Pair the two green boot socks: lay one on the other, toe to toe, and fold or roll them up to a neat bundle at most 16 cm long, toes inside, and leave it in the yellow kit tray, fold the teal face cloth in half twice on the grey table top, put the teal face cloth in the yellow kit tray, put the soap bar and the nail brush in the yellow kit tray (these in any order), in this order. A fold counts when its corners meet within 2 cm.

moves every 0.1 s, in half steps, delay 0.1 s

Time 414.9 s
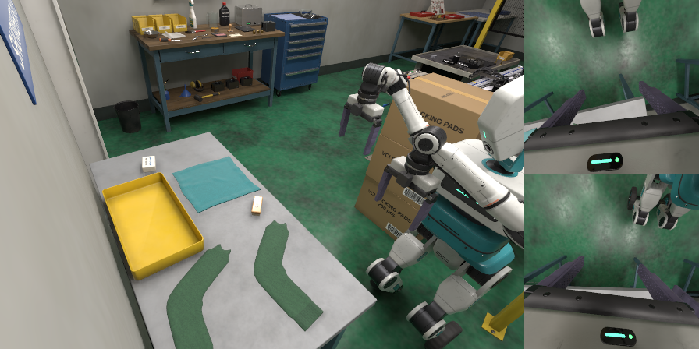C538 R597643481500600503546502411128e640602537 L612659410499600498547498412128e665622362

hold
R500496500 L500496500
R500484500e500484500 L500484500e500484500
R500468500e500466500 L500468500e500466500
R500454500e500456500 L500454500e501456501
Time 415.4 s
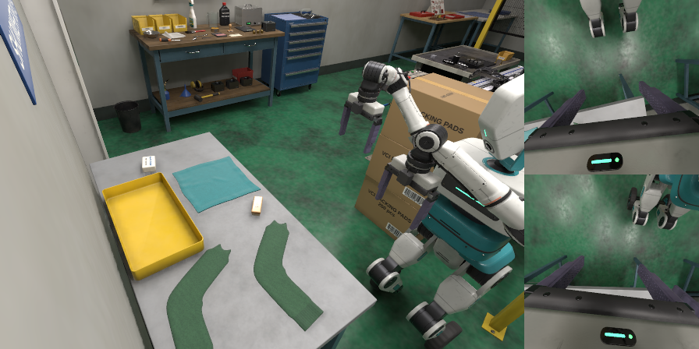C538 R597641481500600503546502411128e640601537 L612656410499600498547498412128e666621362

R500446500e501454496 L500446500e501452504
R500452500e500456497 L500452500e500456503
R501458499e500458500 L500458500e500458500
R500460500e500458500 L500460500e500458500
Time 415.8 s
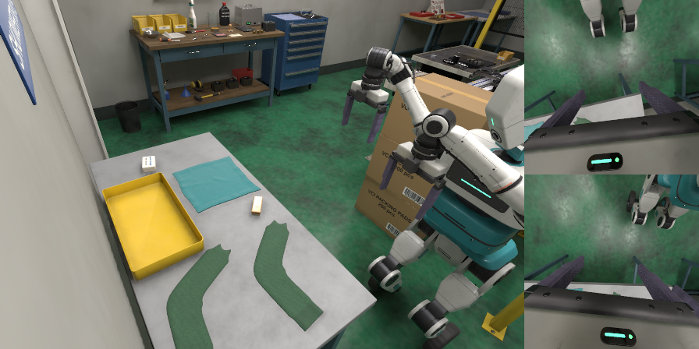C538 R597630481500600503546502411128e640591536 L612645410499600498547498412128e666611363

R500462500e500460500 L500460500e500460500
R500462500e500462500 L500462500e500462500
R500464500e500462500 L500464500e499462499
R500472500e499464504 L500472500e499466496
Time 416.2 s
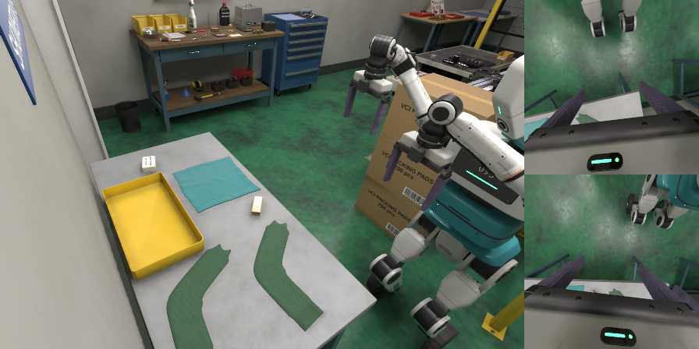C538 R597621481500600503546502411128e640582536 L612636410499600498547498412128e666602363

R500486500e497478506 L500486500e499480493
hold
hold
hold
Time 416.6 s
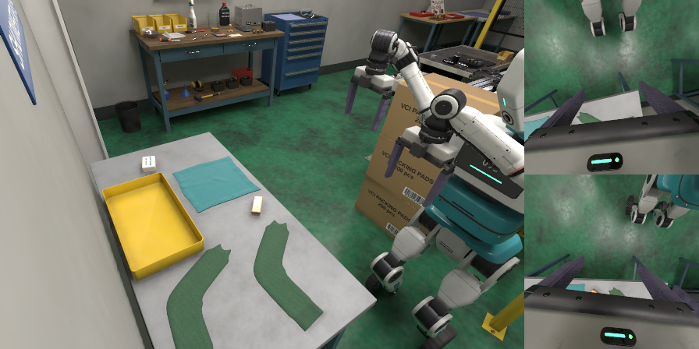C538 R597619481500600503546502411128e640577537 L612634410499600498548498412128e665597362

hold
hold
B501500495
B504500486
B507500474
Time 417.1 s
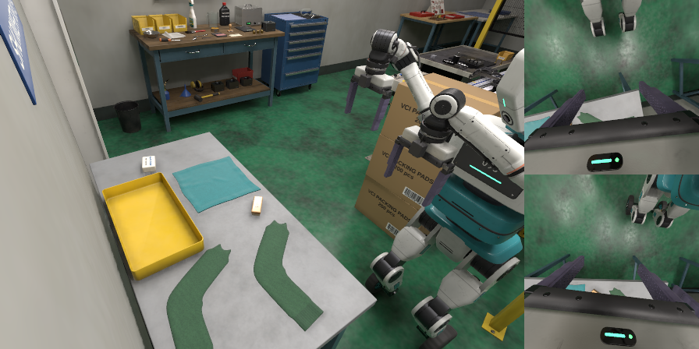C538 R597618482500600503545503411128e640577537 L611634411499600498547498412128e665597362

R499500501 L499500501 B511500463
R500500503 B514499453
L499500501 B516499444
B518499436
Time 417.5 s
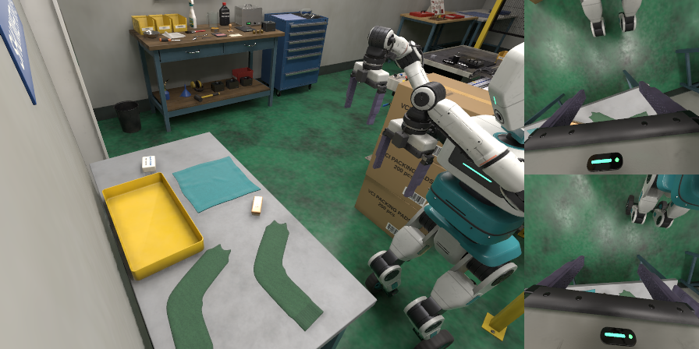C538 R598618495500600503534503406128e647577543 L603634422499600498535498406128e653597366

R501500501 B519499430
B521499426
L500500503 B521498424
B522498423
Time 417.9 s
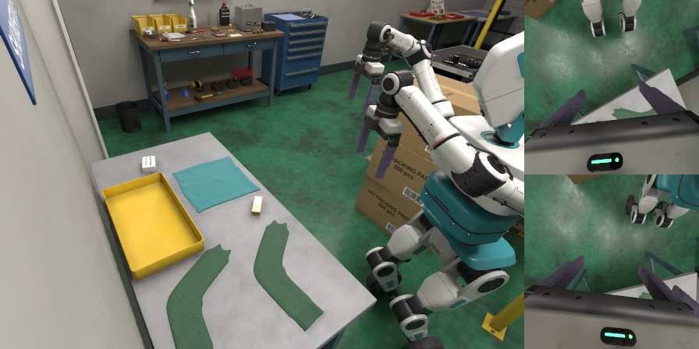C538 R604618516500600502513502401128e662577552 L593634444499600498514498401128e630597378

B521498424
B520499427
B519499432
B517499439
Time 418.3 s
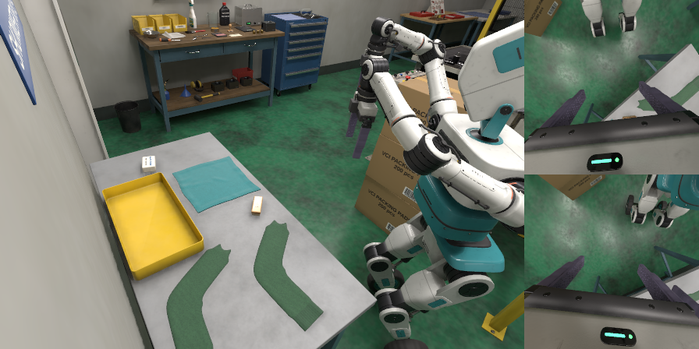C538 R615618536501600502490502401128e679577559 L588634469498600498491498400128e609597397

B515499447
B512500456
L500498497 B509500466
R499498499 B506500478
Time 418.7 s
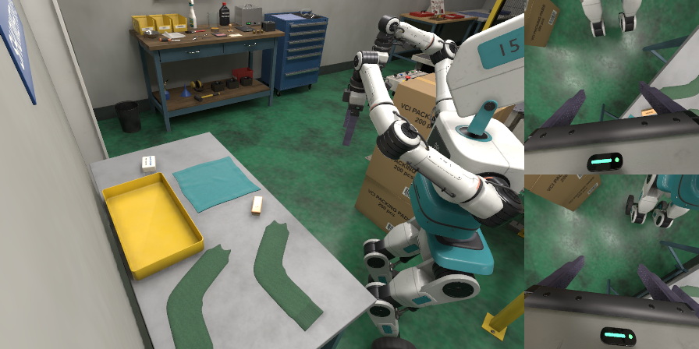C538 R625618548501600502475502403128e693577561 L588634486498600498476498403128e596597413

L500500497 B503500490
R499500499 B505500498
B513500500
L497500500 B524500500
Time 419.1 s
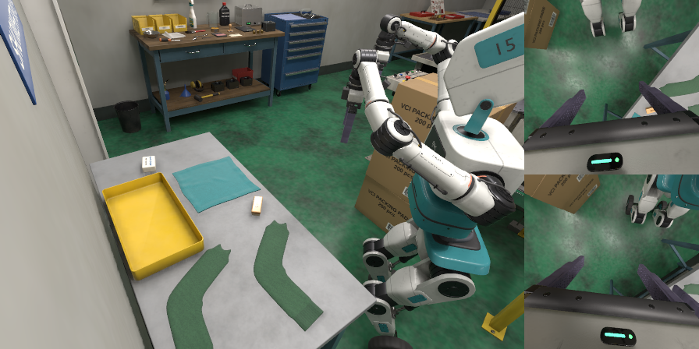C538 R626618550501600502472502404128e696577561 L587633489498600499473498404128e593597417

B535500500
B544500500
B552500500
B558500499
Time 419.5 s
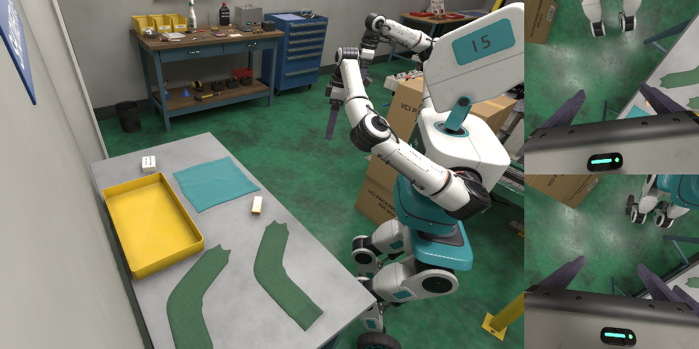C538 R610618555501600502472502404128e682577565 L571633493498600499473498404128e579597421

B563500499
B565500500
B566500500
B564500500
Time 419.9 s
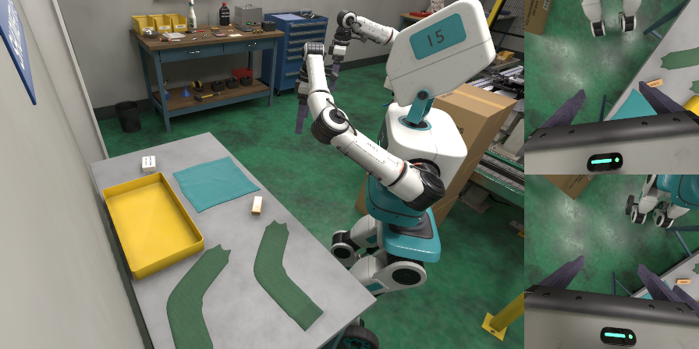C538 R583618563501600502472502404128e656577572 L544634501498600499473498404128e553597428

B560500500
B554500500
B547500500
B538500500
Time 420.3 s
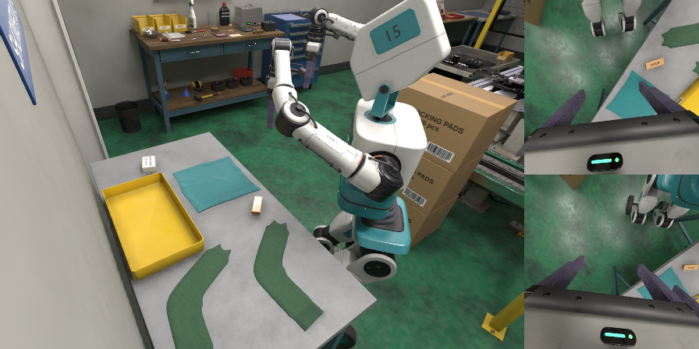C538 R558618570502600502472502404128e630577580 L519634509498600499473498404128e527597436

B529500500
B518500500
B507500500
B502500505
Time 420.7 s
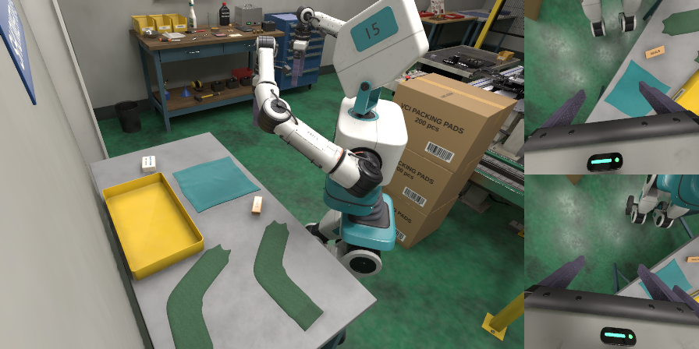C538 R547619573502600502472502404128e617577584 L508634512498600499473498404128e514597440

B503500515
B507500527
R493502499 B511500537
B514500547
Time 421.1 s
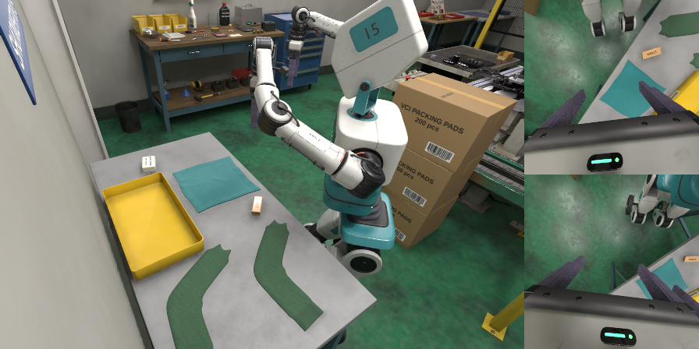C538 R540618570501600502478502403128e611577584 L504634506498600499479498402128e514597436

L499500499 B517501555
B518501562
B519501568
L500500497 B521501573
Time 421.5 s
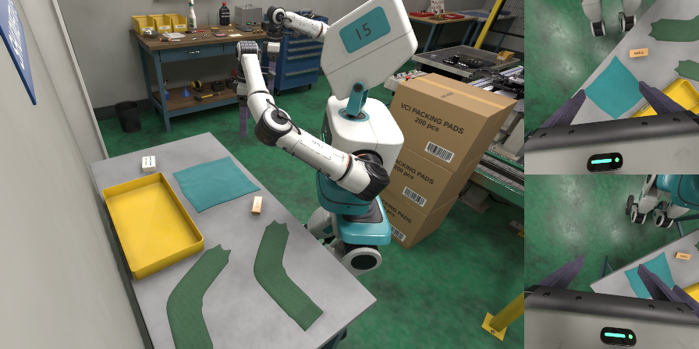C538 R514618558501600502495502400128e584577584 L491634489498600498496498400128e513597423

B522502577
R497500497 B522502578
B522502578
B521501576
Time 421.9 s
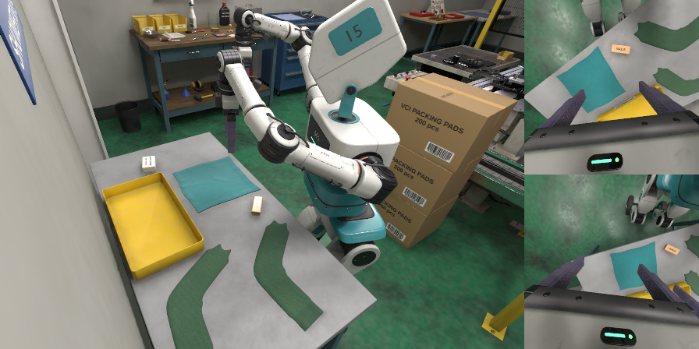C538 R485618535501600503519503402128e547577577 L479634462499600498520498402128e516597403

B520501573
B519501568
B517501562
R501500501 B515501555
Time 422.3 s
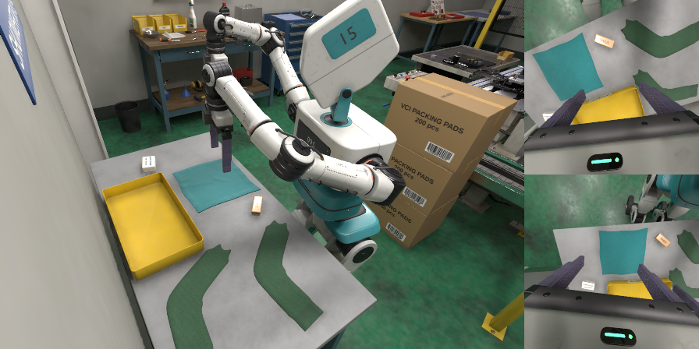C538 R464618508500600503540503408128e514577562 L474634436499600498541499409128e523597386

L501500501 B513501546
L500500503 B511501536
B508500526
R500500503 B504500516
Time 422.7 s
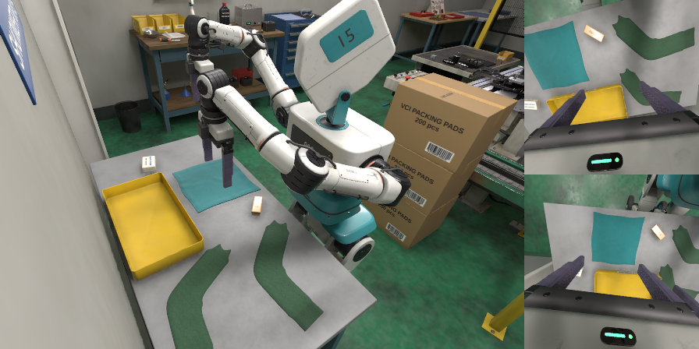C538 R454618490500600503551503414128e495577549 L473634419499600498552499415128e529597375

R501500504
hold
L500500503
L499500501
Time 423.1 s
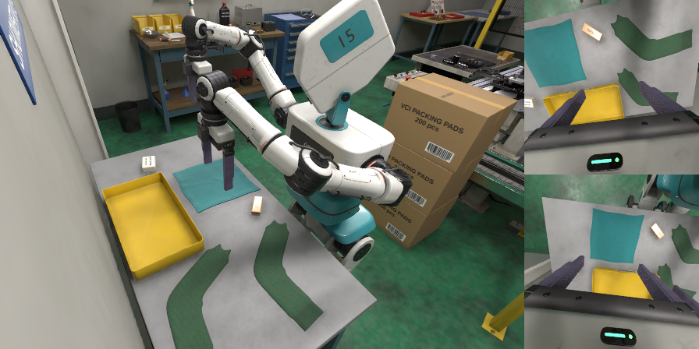C538 R454618488499600503553503415128e492577546 L474634418499600498554498416128e530597374

hold
hold
R514536526499510499460 L500508483500484500460e510492485
R527572550500518497460 L499516465500468500460e523480472
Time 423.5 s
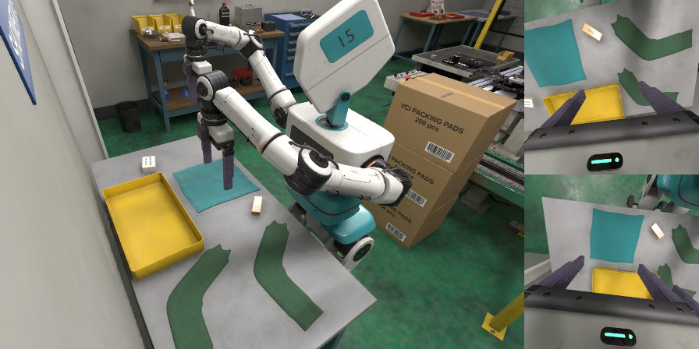C538 R454619488499600503552502415128e492577546 L473634417500600498555498416128e530597374

R531586557500520497460 L499518459501462499460e530478468
R531584554500522497460e512580567 L502516459503462500500e527480470
R531582554500522497460e524576561 L502516456503462500460e523490469
R532580553500520497460e519586554 L502518459501464499460
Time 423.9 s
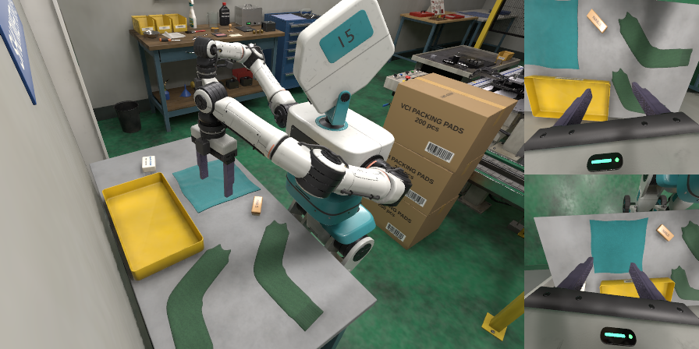C538 R460638500502600501537501407076e494593561 L472638408500600499576499436085e536593368

R528566543500516497475e507592541 L502516467500470500463
R520552531501514496500e510564527 L500512475500476500500
R517546528501512496500e532520521 L500510475500478500500
R518546519500514497500e542494517 L502512470501474499500
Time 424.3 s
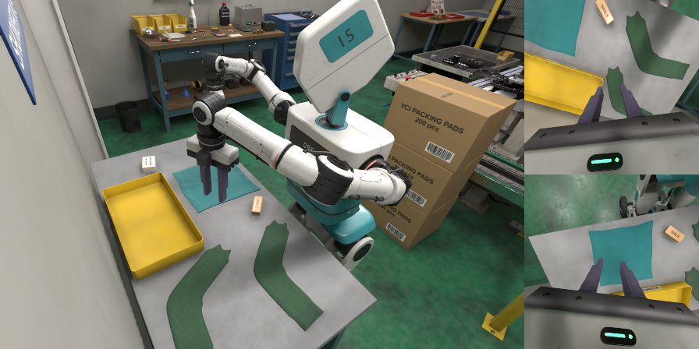C538 R465652508504600500526499403040e497611571 L472641400501600499589499454040e538593362

R521548499500518497500 L502514465501468499500
R520544475500518497500 L500516463500466500500
R514528455500516497500 L500516466500470500500
R509516443501512499500 L499514470500474500500
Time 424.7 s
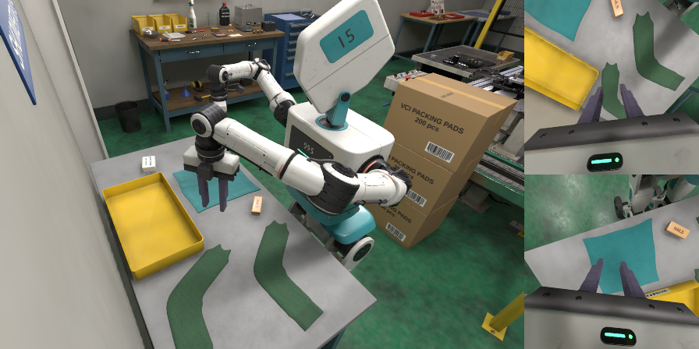C538 R470661506505600500514499401040e503610573 L472644392501600500597499476040e541595358

R507514445500512497500e398624454 L497512475500478500500
R506512449497512497500e410618443 L499510479500482500500
R503508452499510499500e435564446 L500508480500482500500
R505504453500506500500e454520456 L500508480501482501500
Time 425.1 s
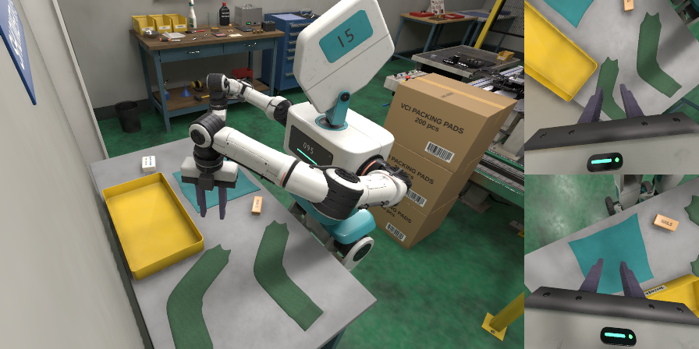C538 R471664494507600498505498400040e484631564 L471647386501600501600499492040e543596355

R506506449501508499500e458510460 L500508480501482501500
R508512428500512497500e444518435 L500512472501476499500
R509514407499516499500e437516416 L500516460501468499500
R511516394497518497500e444498418 L500520458501462499500
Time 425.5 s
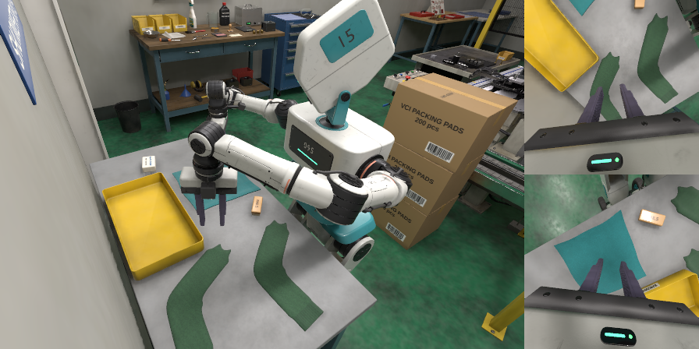C538 R472666480508600499497499400040e472636552 L471649380501600502600499510040e544597352

R511516394497520497500e452484418 L502520459500462500500
R508516397497520497500e461476423 L502518459500462500500
R509514395497520497500e467466423 L500518458501462501500
R508514394496520499500e472462423 L500518458501462501500
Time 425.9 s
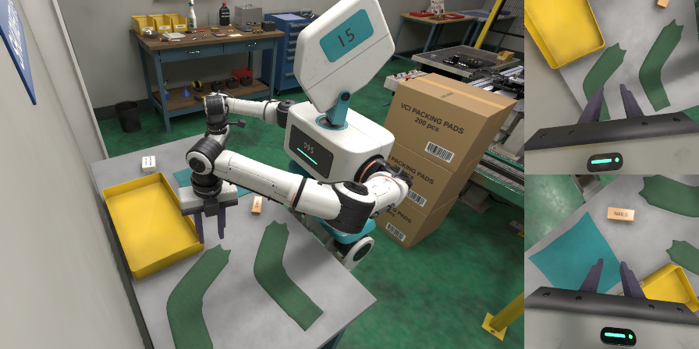C538 R474669456509600497482499402040e461633533 L471653369501600503592498538040e547599348

R509516395496520499500e478476418 L502518459501464499500
R509516395497520497500 L499516459501464499500
R511516394497518497500 L499518459500462500500
R511516394494518497500 L500518458500462500500
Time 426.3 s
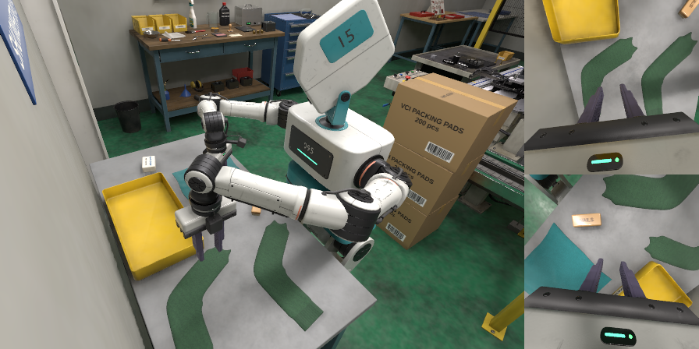C538 R476673433510599496468499405040e456628513 L472657359500600504578497563040e549601345

R511516394494520497500 L500516458500462500500
R509518395497520497500 L499516459500462500500
R508526400497518497500 L500518458501462501500
R508544411 L500520458503464500500
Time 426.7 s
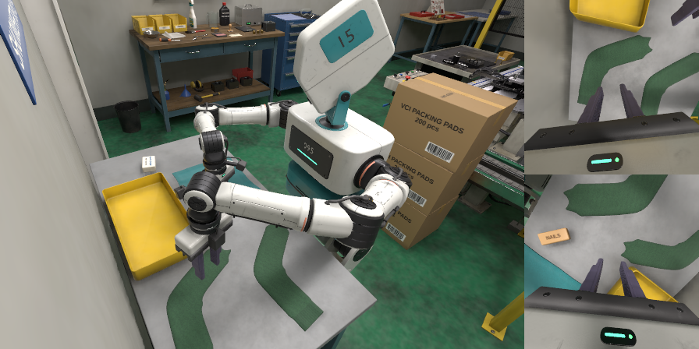C538 R478676411511599494454499411040e456628492 L472661349499600504556497583040e551603343

R506560426496504499500 L500520458501464499500
R502544456 L499518459500462500500
R500516486497500500500 L500518458500462500500
L502518459500462500500
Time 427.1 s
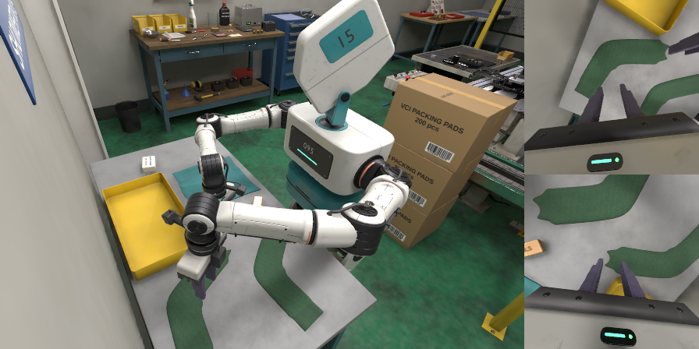C538 R479686398511599492451499413040e459633479 L473665339498600505530496595040e553605341

R500500500 L502518459500462500500
L500518458500464500500
L499518459500464500500
L499518459500462500500
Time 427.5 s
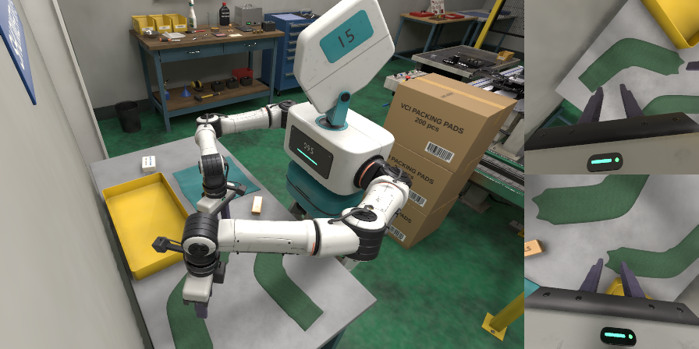C538 R479686398511599492452498413040e459633479 L474669329497600505502495600040e553608340

L500518458500462500500
L500518458500462500500
L499518456500462500500
L499522456501464499500
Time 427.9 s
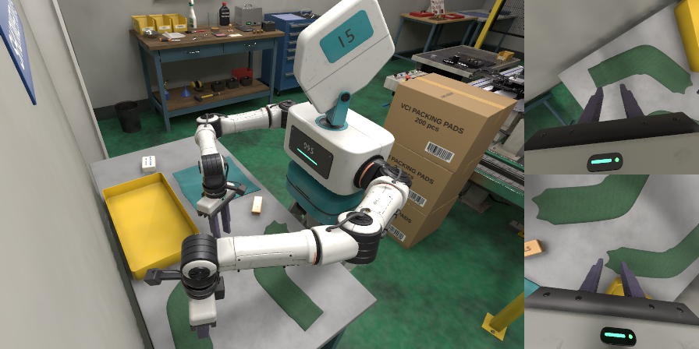C538 R479686398511599492452498412040e459633479 L475673320496600505473494596040e552610340

L499532456500468500500
L500554452500480500500
L500570449
L499550467
